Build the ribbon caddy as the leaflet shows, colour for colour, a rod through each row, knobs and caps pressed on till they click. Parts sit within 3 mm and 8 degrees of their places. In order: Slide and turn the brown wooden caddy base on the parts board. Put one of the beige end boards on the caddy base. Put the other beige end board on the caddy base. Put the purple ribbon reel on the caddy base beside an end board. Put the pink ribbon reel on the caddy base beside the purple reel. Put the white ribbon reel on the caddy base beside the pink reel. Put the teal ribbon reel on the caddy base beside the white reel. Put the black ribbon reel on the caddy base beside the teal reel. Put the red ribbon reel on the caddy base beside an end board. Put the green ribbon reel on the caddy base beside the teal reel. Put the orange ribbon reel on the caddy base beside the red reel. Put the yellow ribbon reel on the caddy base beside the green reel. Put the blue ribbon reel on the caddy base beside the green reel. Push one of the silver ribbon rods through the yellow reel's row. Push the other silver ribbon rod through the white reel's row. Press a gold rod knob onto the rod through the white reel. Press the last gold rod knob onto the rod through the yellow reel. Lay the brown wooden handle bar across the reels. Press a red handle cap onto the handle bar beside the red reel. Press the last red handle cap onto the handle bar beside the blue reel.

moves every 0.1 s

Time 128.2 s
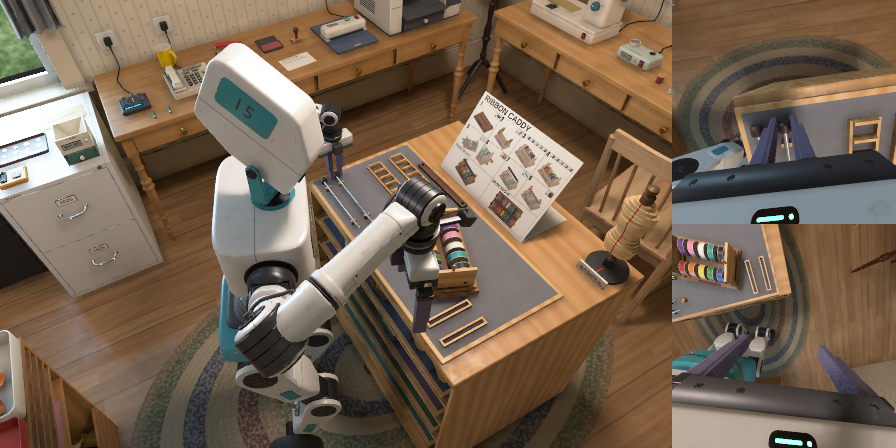C549 R527707376500600500512500401128e470662331 L482804567500600500588500548023e407732570

hold
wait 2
L508485502500502500500e507502503
L518473503500504500500
L536477503500507500500
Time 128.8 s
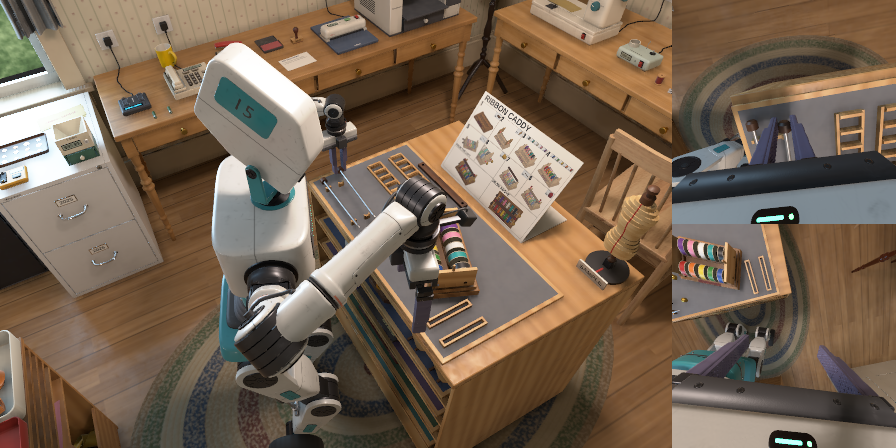C549 R526707376500600500512500401128e470662331 L487797568500600500590500544023e411732571

L551487504500510500500
L559494504500511500500
L560499504500511499500
L561501501500512499500
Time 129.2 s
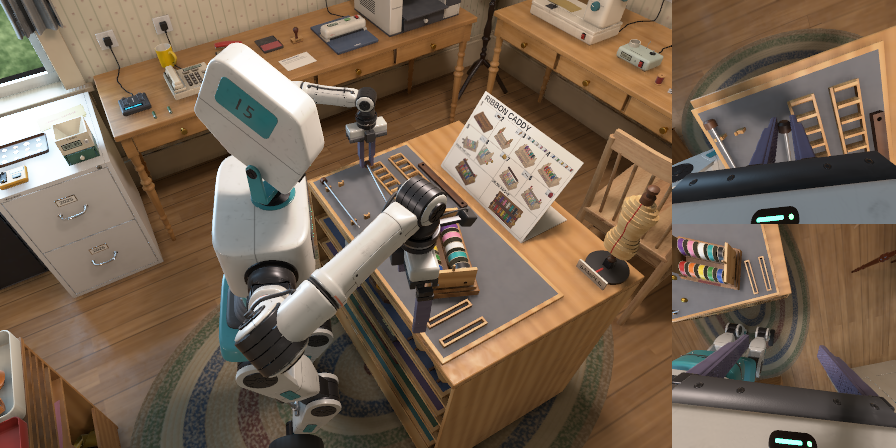C549 R527707376500600500512499401128e470662331 L513795570499600500596501528023e436721579

L562501499500512499500
L563502498501512499500e561482490
L560501497501511499500e557485485
L546500491500508499500e544491485
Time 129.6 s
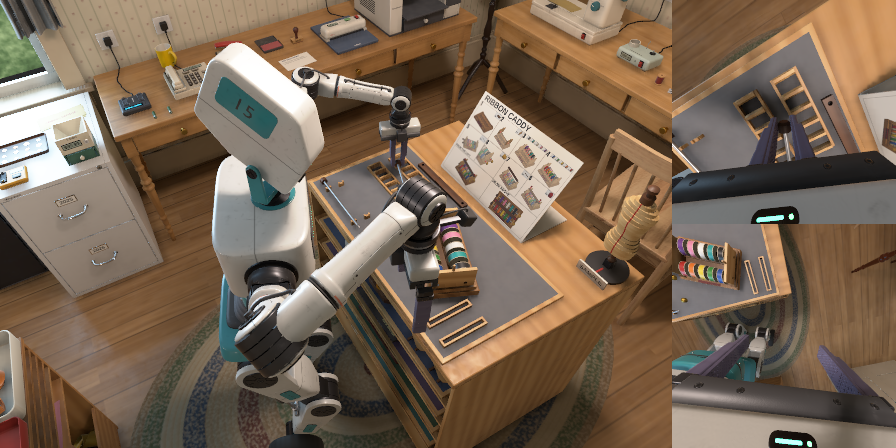C549 R527707376500600500512499401128e469662331 L539795570499600500599501512023e464713575

L528501485500505499500e527496489
L515501488e512497494
L507500495500501499500
hold
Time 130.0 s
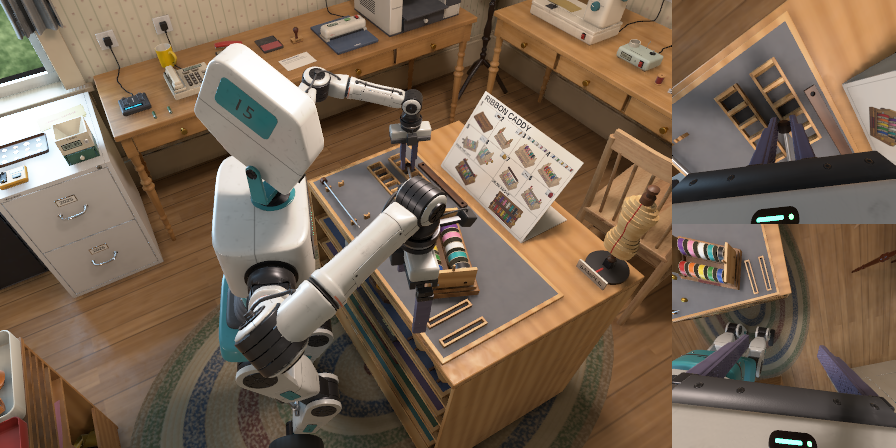C549 R527707376500600500512500401128e470662332 L545795566500600500600500508023e472712572

L500500499
hold
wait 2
L499499498499500500500
L499498496
